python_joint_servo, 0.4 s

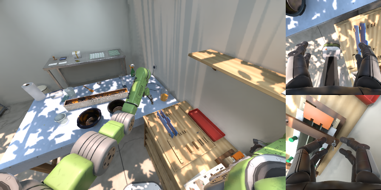R joints 73 33 18 54 131 133 98, 245 -724 155, 0 0 -100, 76 -64 0, 33, tips 19 -24 147, 18 25 146, -18 24 147, -18 -25 146. L joints -23 65 -11 62 114 155 -133, 635 -38 286, 0 0 -100, 0 -100 0, 126, tips 18 74 147, 18 -74 147, -18 -74 147, -18 74 147. Torso joints 847. Base. Camera 117 -9 849, 73 -4 -69, -6 -100 0
right.servo_j([1.273, 0.577, 0.313, 0.942, 2.292, 2.318, 1.717])
right.gripper.move(0.033)
right.move_thumb(0.019, -0.024, 0.147)
right.move_index(0.018, 0.025, 0.146)
right.move_middle(-0.018, 0.024, 0.147)
right.move_ring(-0.018, -0.025, 0.146)
left.servo_j([-0.398, 1.131, -0.198, 1.083, 1.989, 2.705, -2.325])
left.gripper.move(0.126)
left.move_thumb(0.018, 0.074, 0.147)
left.move_index(0.018, -0.074, 0.147)
left.move_middle(-0.018, -0.074, 0.147)
left.move_ring(-0.018, 0.074, 0.147)
torso.move(0.847)
base.move(0.000, 0.000, 0.000)

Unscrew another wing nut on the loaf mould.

right.servo_j([1.271, 0.579, 0.311, 0.943, 2.290, 2.321, 1.742])
right.gripper.move(0.029)
right.move_thumb(0.019, -0.020, 0.147)
right.move_index(0.018, 0.022, 0.146)
right.move_middle(-0.018, 0.020, 0.147)
right.move_ring(-0.018, -0.022, 0.146)
